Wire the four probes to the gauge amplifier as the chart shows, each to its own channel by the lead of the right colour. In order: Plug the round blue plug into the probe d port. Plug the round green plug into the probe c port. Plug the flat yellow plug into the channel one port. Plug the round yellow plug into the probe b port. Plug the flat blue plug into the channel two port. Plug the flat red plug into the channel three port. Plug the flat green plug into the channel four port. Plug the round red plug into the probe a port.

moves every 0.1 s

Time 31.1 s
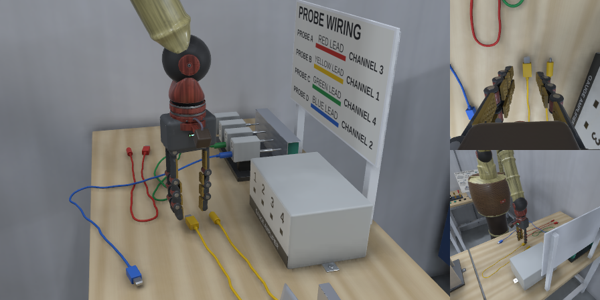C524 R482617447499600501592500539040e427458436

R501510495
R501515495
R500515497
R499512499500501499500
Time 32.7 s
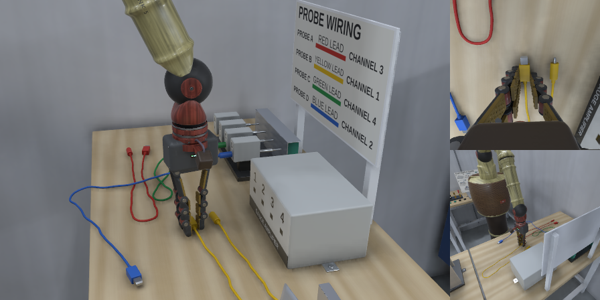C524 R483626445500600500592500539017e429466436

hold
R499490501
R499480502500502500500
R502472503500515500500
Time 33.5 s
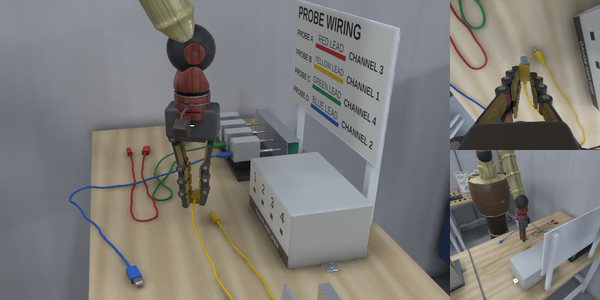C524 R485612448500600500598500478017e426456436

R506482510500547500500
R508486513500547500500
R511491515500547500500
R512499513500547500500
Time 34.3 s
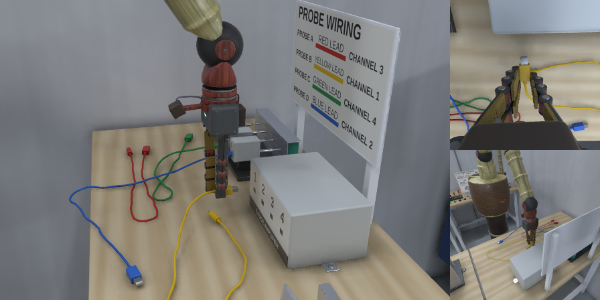C524 R497614457499600500524500403017e429463441

R513503503
R506498501
R501498500
hold
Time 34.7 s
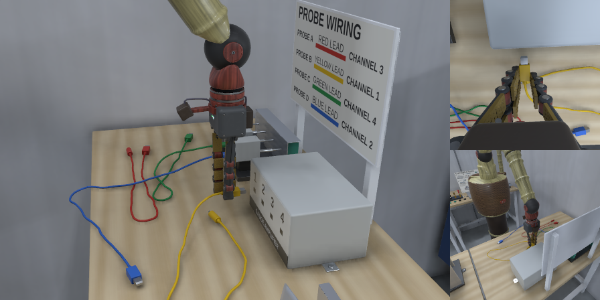C524 R499614457500600500523500403017e431465441

hold
hold
R501498500
R503498500
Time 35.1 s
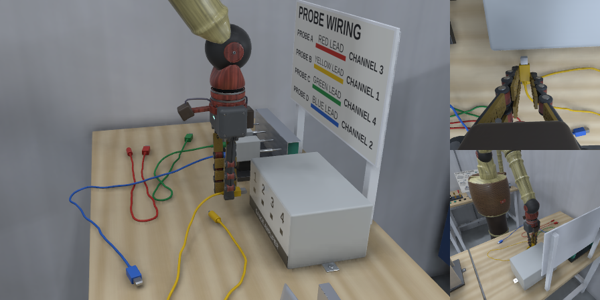C524 R500614457500600500523500403017e431466441

R504498500
R504498500
R504498501
R504498501
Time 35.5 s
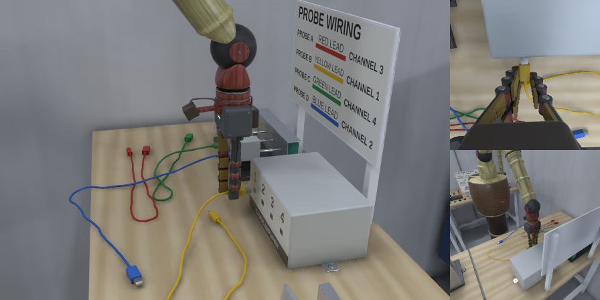C524 R502614458500600500523500403017e432467441

R504498501
R503498501
R503498501
R504498502
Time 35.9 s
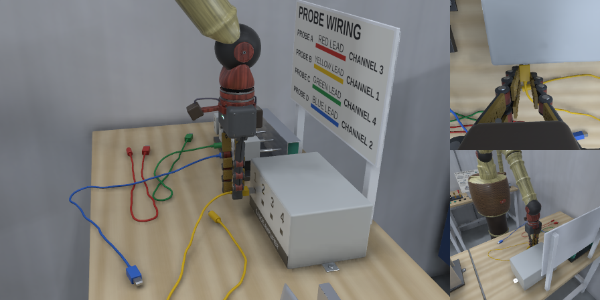C524 R504614458500600500523500403017e432469441

R505497502
R504498501
R505497501
R506497502
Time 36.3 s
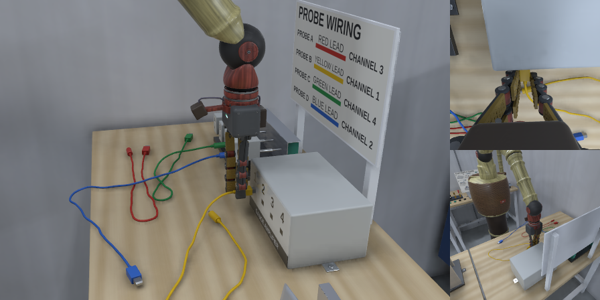C524 R506614458499600500523500403017e433470441

R506497502
R507497502
R508496502
R509496502
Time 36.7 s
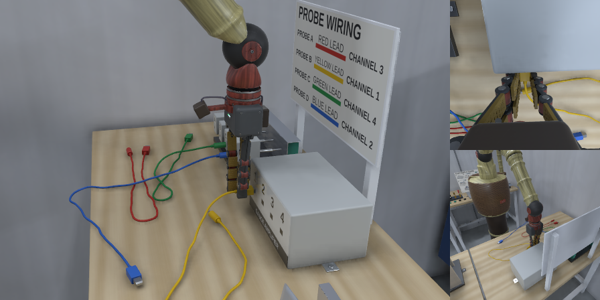C524 R506614459498600499523500403017e434472442

R510496503
R510496503
R510495502
R511495503
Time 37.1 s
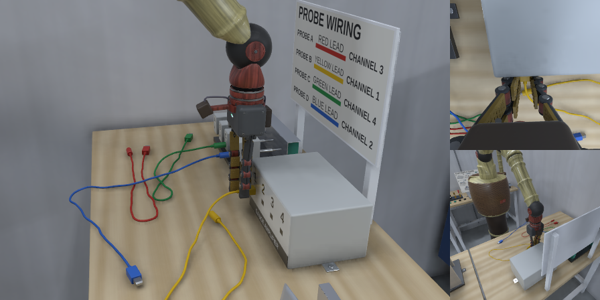C524 R507614459497600499523500403017e434473442

R513495503
R500499500500500500500
hold
hold
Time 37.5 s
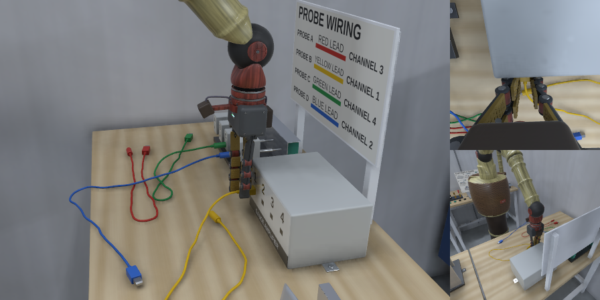C524 R508614459497600499524500403017e434473442

hold
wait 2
R498499499
R497499499
hold
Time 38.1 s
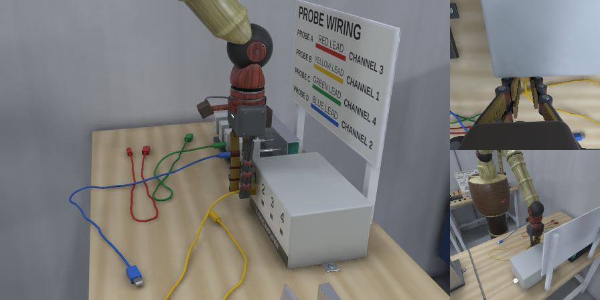C524 R508614459497600499524500403017e434472442

R496498499
hold
hold
R498497500500500500500
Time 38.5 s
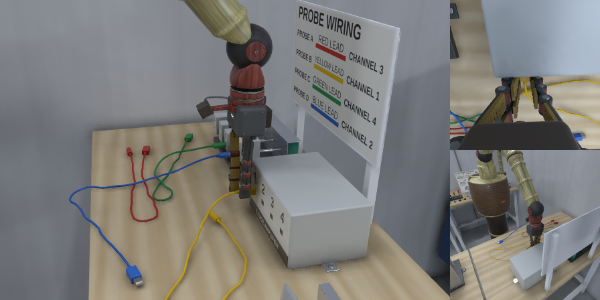C524 R508614459497600499524500403017e434472442

hold
hold
hold
R498498499500500500514
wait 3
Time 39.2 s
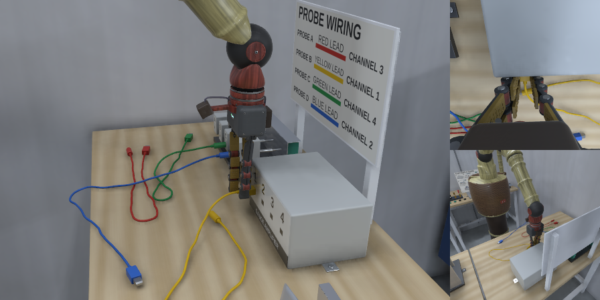C524 R507614459497600499524500403021e434472441

hold
hold
R499498501
hold
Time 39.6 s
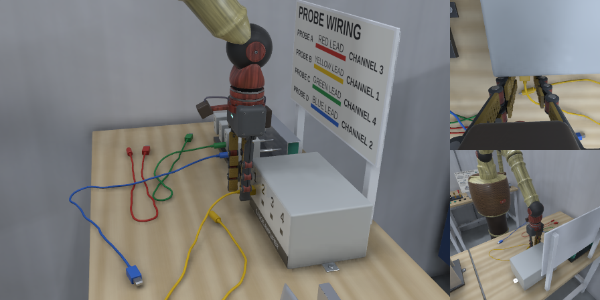C524 R507614459497600499524500403031e434472441

R497495500
R493487498500500499500
R489480497500499499505
R486478497501494499500
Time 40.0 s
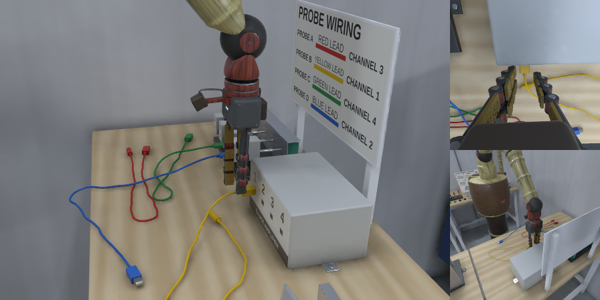C524 R505609458498600499525500403031e432467441

R484482498501485499500
R486489499500471499500
R489494500500460500500
R489498500500455500500
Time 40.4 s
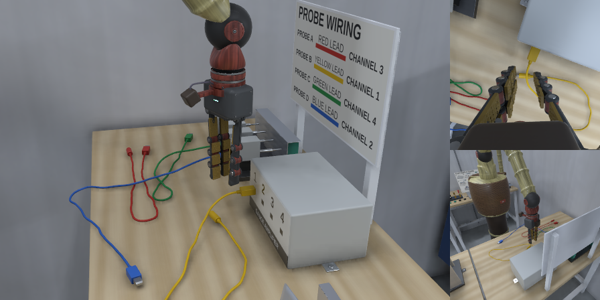C524 R500606458500600500558500419031e429459441

R489498499500454500500
R489499499500454500500
R490500499500455500500
R490502499500455500500
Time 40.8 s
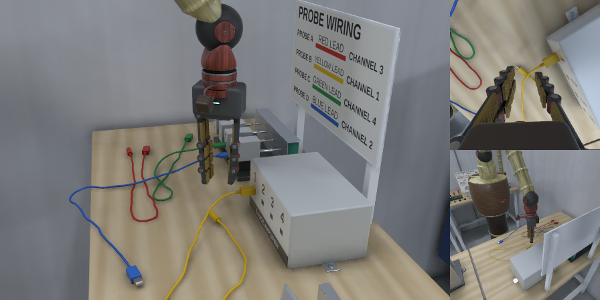C524 R496606458500600500596500472036e428457441

R489504500500455500500
R491506500500454500500
R493508500500459500500
R493515501500471500500
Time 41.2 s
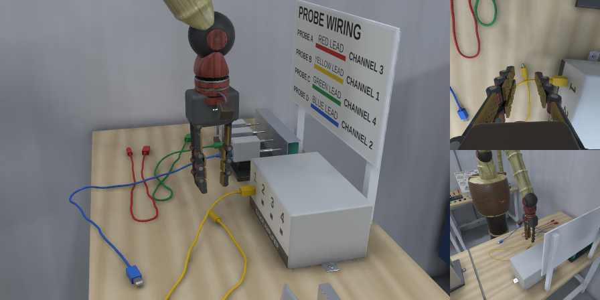C524 R492610458500600500592500540036e427458441

R493519501500484500500
R495517501500493500500
R498510501
R498504500
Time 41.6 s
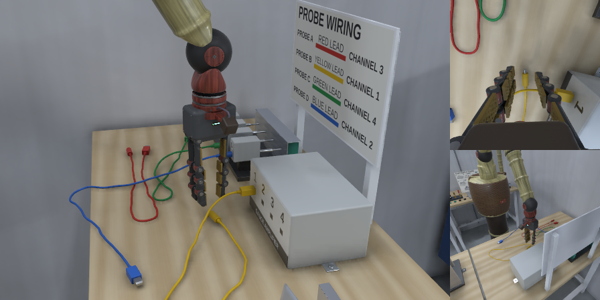C524 R491617458499600500587501549036e429463442

hold
hold
hold
R498505498500500500491
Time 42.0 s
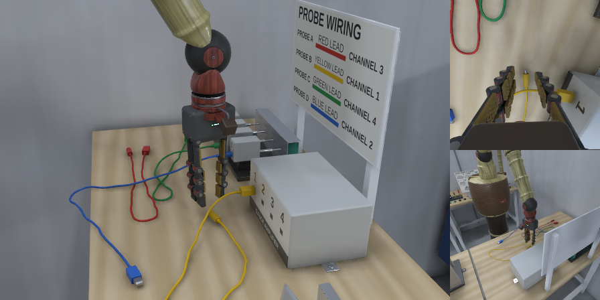C524 R491617458500600500587500549036e429463442

R498512497
R500518495
R503517493501501499500
R505511488
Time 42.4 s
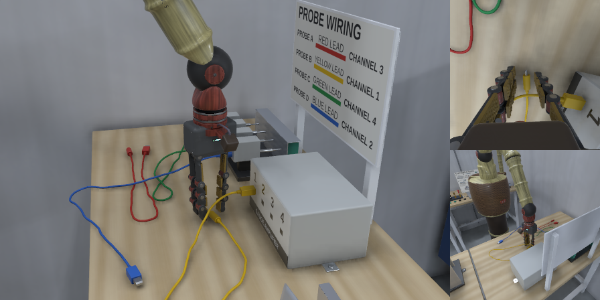C524 R492624456500600500588500548030e431469441

R506504485
R506499487
R504499491500500500497
R501501496
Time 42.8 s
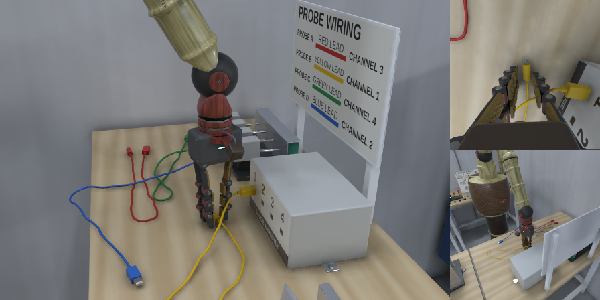C524 R494625451500600501588500548024e432471438

R499504499
R499503500
hold
R499500500500500500490
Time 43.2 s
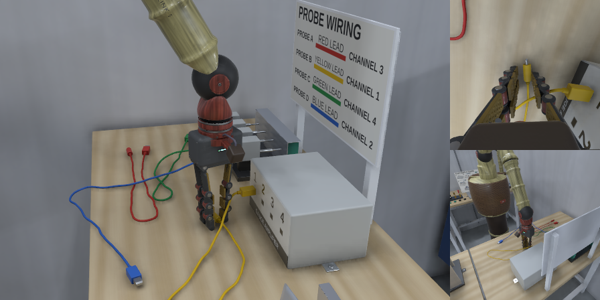C524 R494626451500600500588500548023e432472438

R499500500500500500490
R499500500500500500490
R499499499500500500485
hold
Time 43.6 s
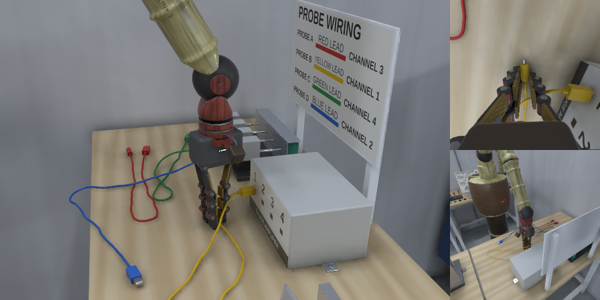C524 R494626451500600500588500548013e432472438

hold
hold
hold
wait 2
R494495507
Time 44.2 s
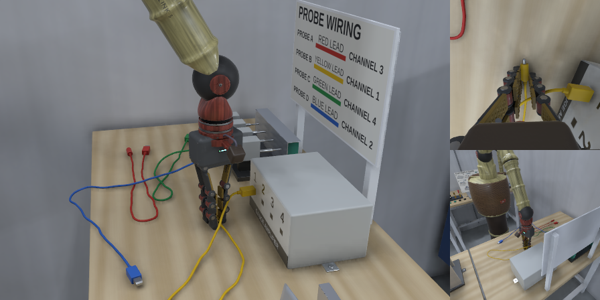C524 R494626451500600500588500548012e432472438

R489489516
R485477528
R483468534500502500500
R484465536500509500500
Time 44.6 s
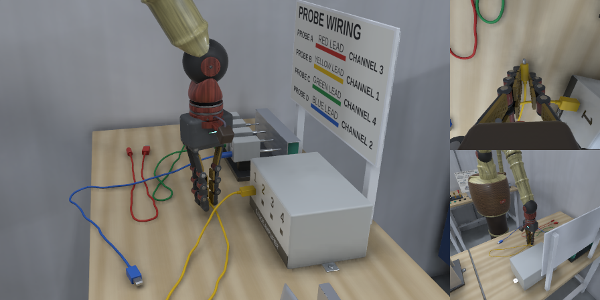C524 R489619461500600500588500547012e428464444

R486467534500517500500
R488473536501528501500
R488479541501536501500
R488486548500542501500
